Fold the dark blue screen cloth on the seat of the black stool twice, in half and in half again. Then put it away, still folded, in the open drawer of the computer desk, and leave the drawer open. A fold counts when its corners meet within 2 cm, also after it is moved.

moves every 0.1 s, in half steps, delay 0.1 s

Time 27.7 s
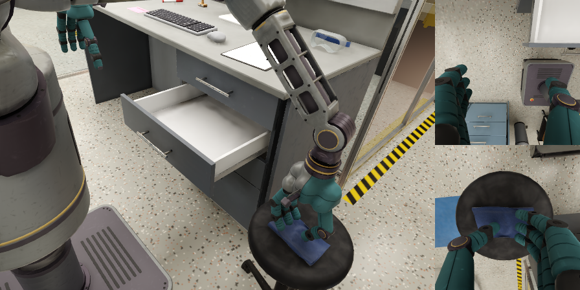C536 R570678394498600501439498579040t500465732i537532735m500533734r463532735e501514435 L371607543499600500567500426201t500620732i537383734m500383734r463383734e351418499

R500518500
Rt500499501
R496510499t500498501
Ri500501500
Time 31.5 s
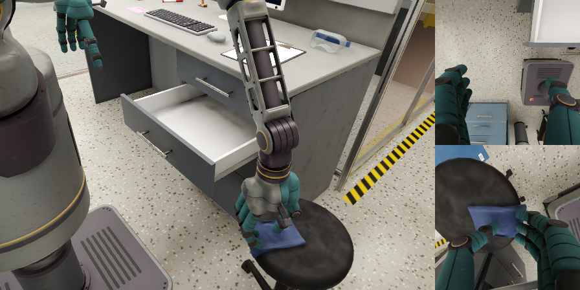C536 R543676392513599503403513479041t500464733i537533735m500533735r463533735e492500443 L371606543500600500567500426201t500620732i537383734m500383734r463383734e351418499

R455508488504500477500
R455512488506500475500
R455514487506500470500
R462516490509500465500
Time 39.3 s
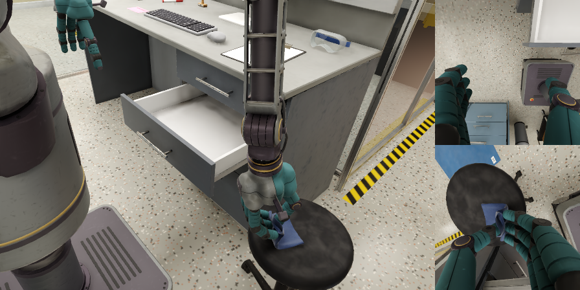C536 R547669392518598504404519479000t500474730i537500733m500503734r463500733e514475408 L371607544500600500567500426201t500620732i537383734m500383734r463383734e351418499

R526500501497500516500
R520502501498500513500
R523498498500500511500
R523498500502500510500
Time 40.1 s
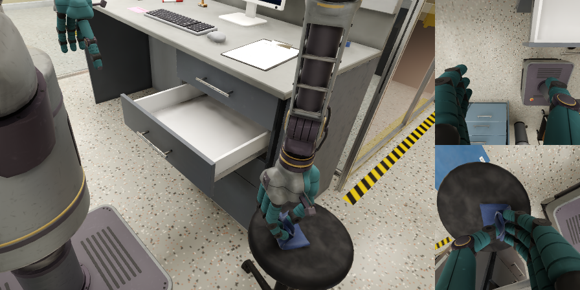C536 R555671393501600498402500478000t500475730i537500733m500503734r463500733e529480364 L371606543500600500567500426201t500620732i537383734m500383734r463383734e351418499

R518516504499502515500e516568443
Re506532476
R498498501504500499500
hold
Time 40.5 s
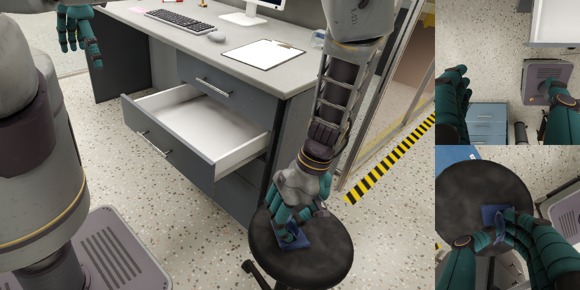C536 R559674394489599497403489479000t500475730i537500733m500503734r463500733e532492351 L372606543500600500567500426201t500620732i537383734m500383734r463383734e351418499

hold
R497498499
hold
hold
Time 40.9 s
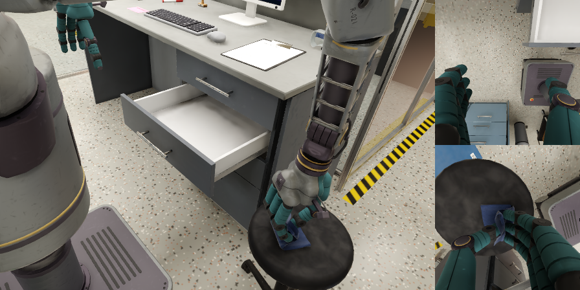C536 R559674394490599498403490479000t500475730i537500733m500503734r463500733e532491351 L371606543500600500567500426201t500620732i537383734m500383734r463383734e351418499

hold
R498496501
R493488498
R486476497
R481464494
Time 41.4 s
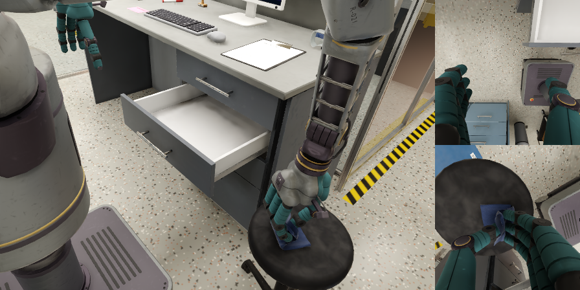C536 R558673394490600498403490479000t500475730i537500733m500503734r463500733e531489351 L371606543500600500567500426201t500620732i537383734m500383734r463383734e351418499

R479460495500502500500
R485464495501504502500
R490472497501506502500e496482499
R497480497
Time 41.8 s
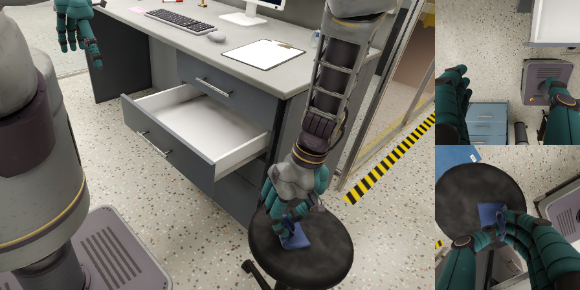C536 R555666393491600499402491481000t500475730i537500733m500503734r463500733e529481350 L371606543500600500567500426201t500620732i537383734m500383734r463383734e351418499

hold
hold
hold
hold
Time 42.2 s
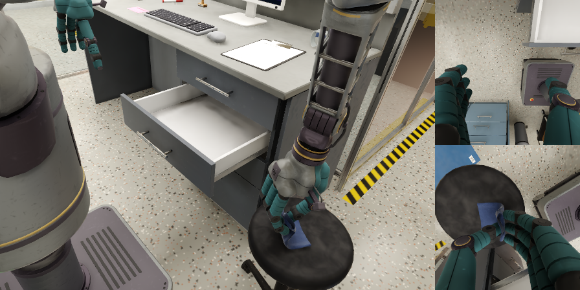C536 R554664393490600499402490482000t500475730i537500733m500503734r463500733e529480350 L371606543500600500567500426201t500620732i537383734m500383734r463383734e351418499

hold
hold
R515496501497502510500
R531494504496504518500
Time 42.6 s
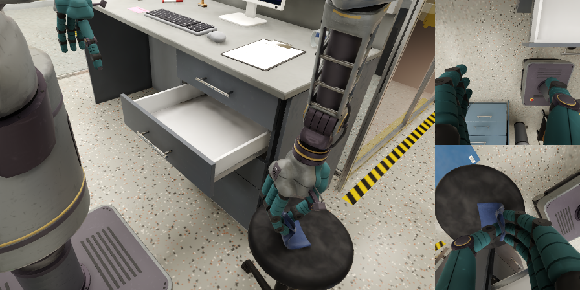C536 R555664393488599498402488482000t500475730i537500733m500503734r463500733e530482349 L371606543500600500567500426201t500620732i537383734m500383734r463383734e351418499

R544500505496506523500
R548510504497506522500
R548520504499506520500
R544524503499502515500
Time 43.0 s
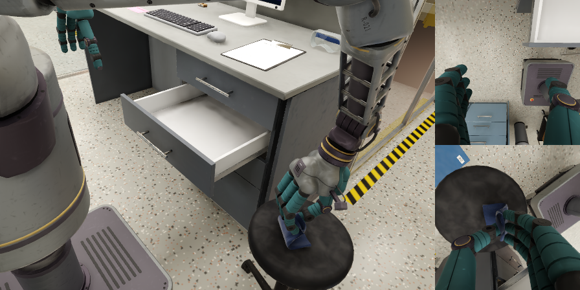C536 R565666394471596496405471487000t500475730i537500733m500503734r463500733e533500348 L371606543500600500567500426201t500620732i537383734m500383734r463383734e351418499

R524518502498500507500
R507506502
R500498500501500496500
hold
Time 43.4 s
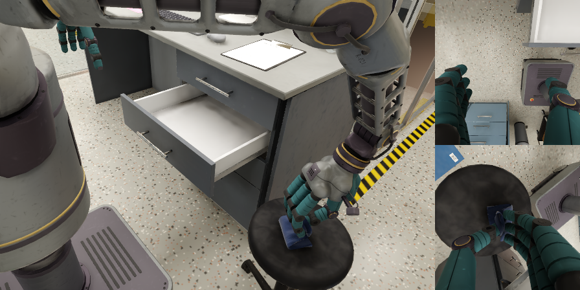C536 R568669395467594495407467487000t500475730i537500733m500503734r463500733e534508350 L371606543500600500567500426201t500620732i537383734m500383734r463383734e351418499

hold
hold
hold
R498494501
hold
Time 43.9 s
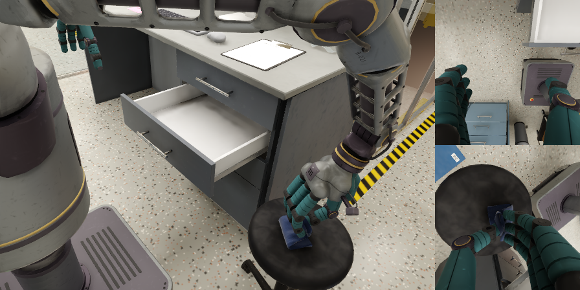C536 R568669395468595496406468487000t500475730i537500733m500503734r463500733e533507350 L371606543500600500567500426201t500620732i537383734m500383734r463383734e351418499

hold
hold
R499502498502502487500
R497510499503504473500
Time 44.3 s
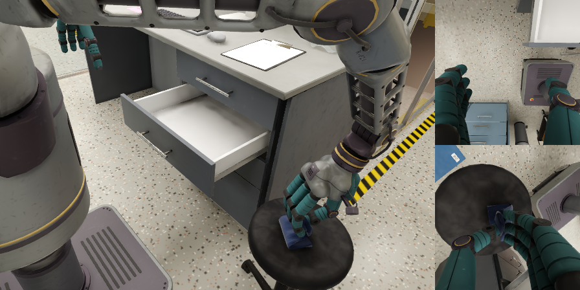C536 R568669395471596496405471487000t500475730i537500733m500503734r463500733e533505349 L371606543500600500567500426201t500620732i537383734m500383734r463383734e351418499

R493512498505504466500
R494510500504502469500
R496504501504500482500
hold
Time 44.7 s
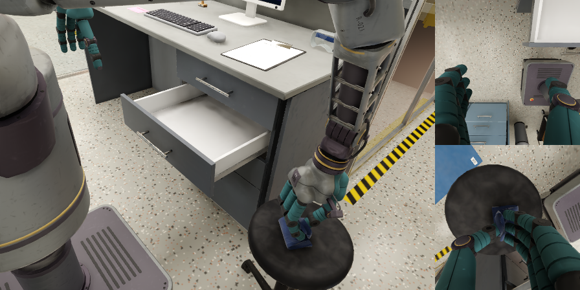C536 R568672395491600499401491488000t500475730i537500733m500503734r463500733e532493350 L371606543500600500567500426201t500620732i537383734m500383734r463383734e351418499

hold
R497496499
hold
hold
R491502499499500498500
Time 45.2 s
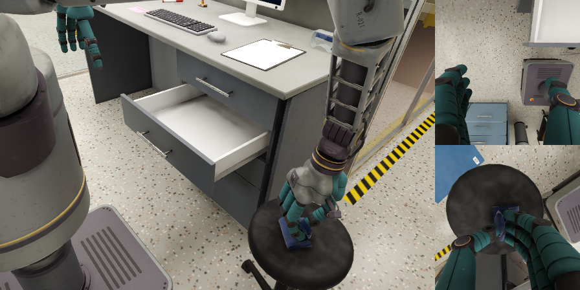C536 R568672395491600500401491488000t500475730i537500733m500503734r463500733e532493350 L371606543500600500567500426201t500620732i537383734m500383734r463383734e351418499

R487508498
R485510499
R489510500
R493506498
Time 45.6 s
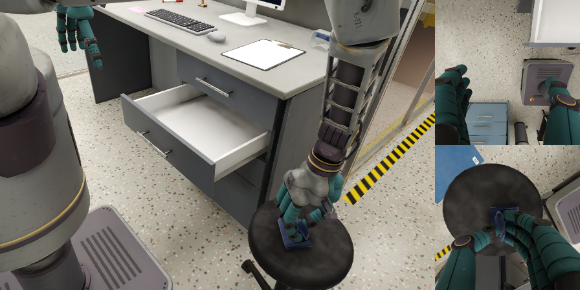C536 R566675395492600499401492488000t500475730i537500733m500503734r463500733e532494351 L371606543500600500567500426201t500620732i537383734m500383734r463383734e351418499

hold
hold
hold
R503496501499500498500
R509496501501500496500t500499500i500508501m500505500r500508501
